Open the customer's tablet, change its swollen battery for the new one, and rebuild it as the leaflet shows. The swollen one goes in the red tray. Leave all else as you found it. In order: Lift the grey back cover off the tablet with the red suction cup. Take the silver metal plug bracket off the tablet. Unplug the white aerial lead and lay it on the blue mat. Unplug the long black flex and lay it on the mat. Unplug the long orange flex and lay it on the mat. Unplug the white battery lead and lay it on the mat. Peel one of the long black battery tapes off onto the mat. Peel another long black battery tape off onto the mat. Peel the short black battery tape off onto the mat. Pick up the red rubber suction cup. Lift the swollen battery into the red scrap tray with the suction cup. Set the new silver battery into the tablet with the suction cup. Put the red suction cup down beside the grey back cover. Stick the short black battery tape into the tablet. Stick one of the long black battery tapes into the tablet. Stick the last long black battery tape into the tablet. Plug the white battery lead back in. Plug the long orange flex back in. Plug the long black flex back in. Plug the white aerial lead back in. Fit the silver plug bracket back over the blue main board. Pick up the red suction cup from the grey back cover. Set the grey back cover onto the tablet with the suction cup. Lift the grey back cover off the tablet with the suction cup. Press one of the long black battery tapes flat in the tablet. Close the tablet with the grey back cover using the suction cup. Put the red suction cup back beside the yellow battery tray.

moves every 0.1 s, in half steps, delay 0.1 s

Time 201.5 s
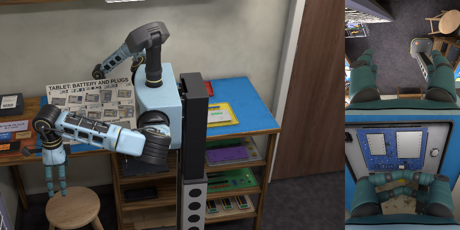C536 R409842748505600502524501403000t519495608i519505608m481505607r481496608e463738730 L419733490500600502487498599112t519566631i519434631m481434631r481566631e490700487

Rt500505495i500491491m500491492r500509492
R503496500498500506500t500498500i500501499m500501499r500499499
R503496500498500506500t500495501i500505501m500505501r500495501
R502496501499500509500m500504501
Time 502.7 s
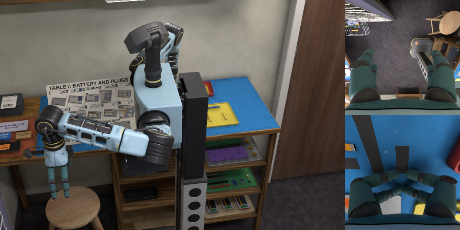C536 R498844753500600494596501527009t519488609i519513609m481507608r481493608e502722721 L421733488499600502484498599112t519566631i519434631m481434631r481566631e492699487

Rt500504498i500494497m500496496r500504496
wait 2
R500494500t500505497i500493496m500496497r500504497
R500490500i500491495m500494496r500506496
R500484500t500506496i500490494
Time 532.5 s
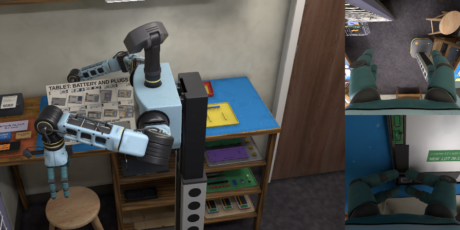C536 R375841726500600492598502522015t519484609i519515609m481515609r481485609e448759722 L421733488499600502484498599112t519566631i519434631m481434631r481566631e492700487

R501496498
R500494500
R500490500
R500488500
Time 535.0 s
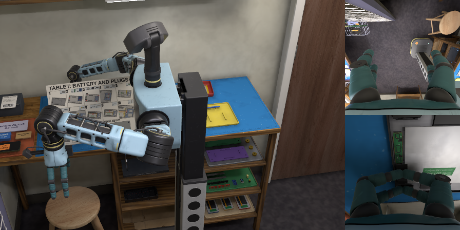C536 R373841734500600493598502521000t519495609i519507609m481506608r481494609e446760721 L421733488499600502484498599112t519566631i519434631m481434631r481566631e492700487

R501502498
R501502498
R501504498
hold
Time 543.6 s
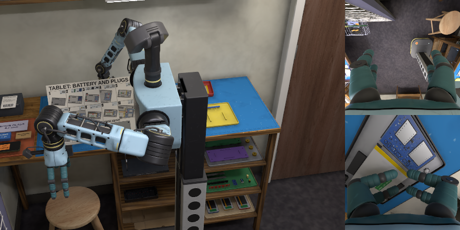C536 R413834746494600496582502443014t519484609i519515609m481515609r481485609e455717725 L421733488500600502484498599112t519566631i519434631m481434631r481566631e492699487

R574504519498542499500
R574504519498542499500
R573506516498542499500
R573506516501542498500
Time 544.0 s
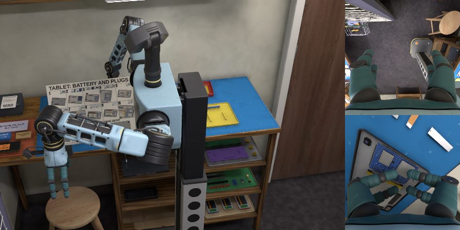C536 R423835749494600497568502427014t519484609i519515609m481515609r481485609e458714725 L421733488499600502484498599112t519566631i519434631m481434631r481566631e492699487

R573506516501542498500
R572506518501542498500
R572506518500542500500
R571508516500542500500
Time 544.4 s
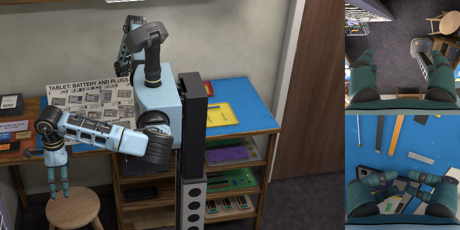C536 R436836752494600499548502412014t519484609i519515609m481515609r481485609e462713725 L421733488500600502484498599112t519566631i519434631m481434631r481566631e492699487

R569508515500540500500
R565514514500536500500
R559518512500528500500
R547524511500518500500
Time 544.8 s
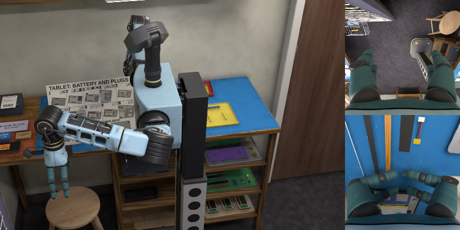C536 R447838755493600500528502404014t519484609i519515609m481515609r481485609e466714726 L421733488499600502484498599112t519566631i519434631m481434631r481566631e492699487

R535526507
R522520504
hold
hold
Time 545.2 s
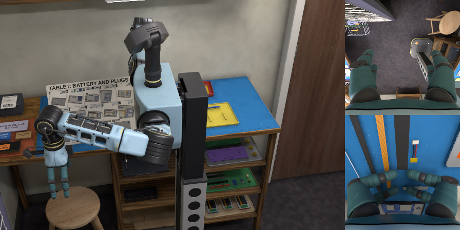C536 R453842756493600500522502402014t519484609i519515609m481515609r481485609e468717727 L421733488499600502484498599112t519566631i519434631m481434631r481566631e492699487

hold
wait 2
R502502501
hold
R501504498
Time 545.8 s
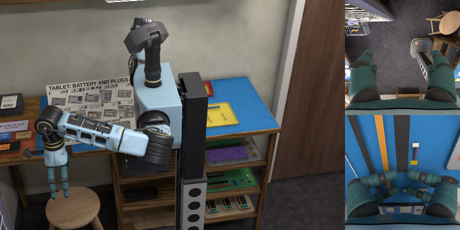C536 R453843756493600500522502402014t519484609i519515609m481515609r481485609e468718727 L421733488499600502484498599112t519566631i519434631m481434631r481566631e492699487

R501504498
R501504498
R503504500
R503504500
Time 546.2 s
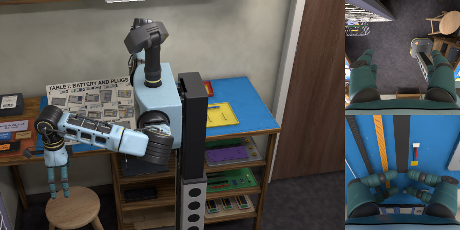C536 R453843756493600500522502402014t519484609i519515609m481515609r481485609e468718727 L421733488499600502484498599112t519566631i519434631m481434631r481566631e492699487

R503504500
R501500498
hold
Rt500500501i500501501
R502498501
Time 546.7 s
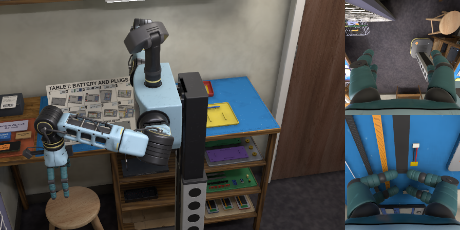C536 R453843756494600501522502403014t519485609i519515609m481515609r481485609e468718727 L421733488499600502484498599112t519566631i519434631m481434631r481566631e492699487

hold
hold
hold
R501502498
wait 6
Rt500505500i500495500m500495500r500505500
hold
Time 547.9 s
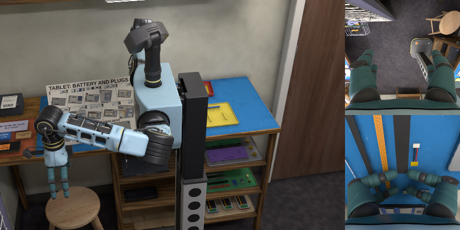C536 R453843756494600501522502403010t519487609i519513609m481513609r481487609e468718727 L421733488499600502484498599112t519566631i519434631m481434631r481566631e492699487

Rt500505500i500495500
R501504498t500500499i500499500m500495501r500505501
R501504498t500500499i500500499r500505500
Rm500495500r500505500
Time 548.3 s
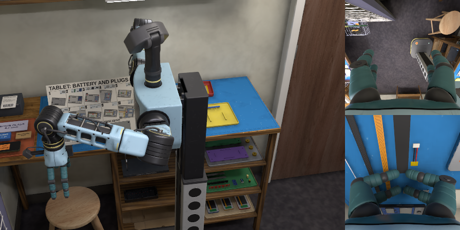C536 R453843756494600501522502403009t519487609i519513609m481508609r481491609e467718727 L421733487499600502484498599112t519566631i519434631m481434631r481566631e492699487

Ri500499500m500500499r500500499
R501500498t500502499i500496498m500498497r500501498
Rt500504498i500494497m500496496r500504496
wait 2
Rt500506496i500491494m500494496r500505496
Rr500506496
R500502500
hold
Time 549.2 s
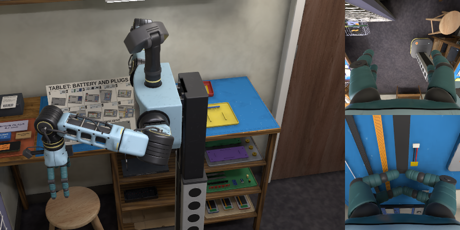C536 R453843756494600501522502402009t519487609i519513609m481505607r481494607e468718727 L421733488499600502484498599112t519566631i519434631m481434631r481566631e492699487

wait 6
R500498500
hold
R500496500
R501494498
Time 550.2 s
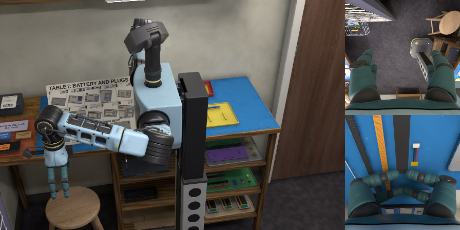C536 R453843756493600500522502402009t519487609i519513609m481505607r481494607e468718727 L421733488499600502484498599112t519566631i519434631m481434631r481566631e492699487

R501492498
R501492498
R501492498
R501492498
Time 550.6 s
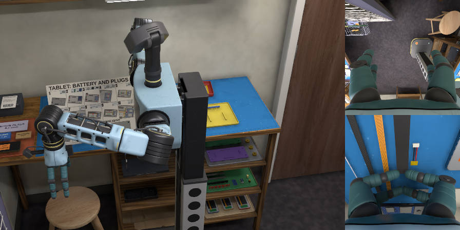C536 R453842756493600501522502402008t519487609i519512609m481505607r481494607e468717727 L421733488499600502484498599112t519566631i519434631m481434631r481566631e492699487

R501492498
hold
R501492498
hold
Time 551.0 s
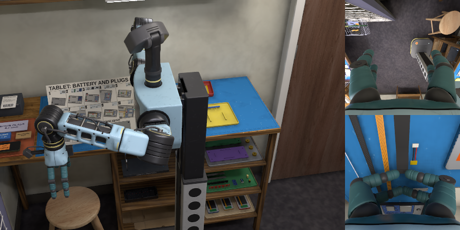C536 R453842756493600500522502402008t519487609i519512609m481505607r481494607e468717727 L421733488499600502484498599112t519566631i519434631m481434631r481566631e492699487

hold
R498496499
R498496499
Rt500506496i500491494m500494496
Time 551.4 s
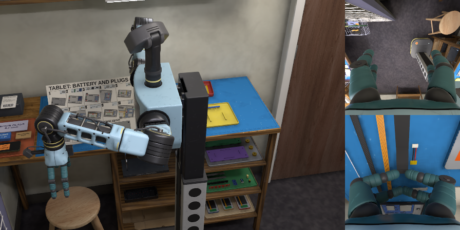C536 R454841756493600500522502402008t519488609i519512609m481505607r481494607e468716727 L421733488499600502484498599112t519566631i519434631m481434631r481566631e492699487

hold
Rr500506496
R500496500
R503494500
R504492501501500498500
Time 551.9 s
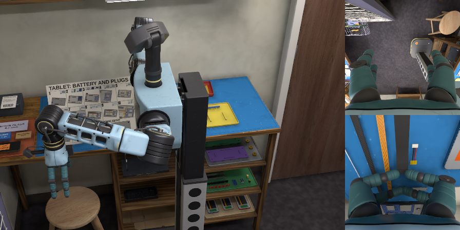C536 R454841756493600500522502402008t519488609i519512609m481505607r481494607e469716727 L421733488499600502484498599112t519566631i519434631m481434631r481566631e492699487

R507490500
R509488502
R510488500500500497500
R512486501
